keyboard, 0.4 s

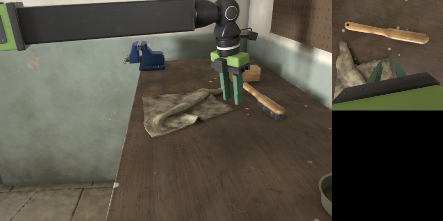R 192 302 787, 15 98 9, 54 0 -84, 38. Camera 1227, -2 39 92, 100 4 0

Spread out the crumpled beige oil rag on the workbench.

> f22 w1
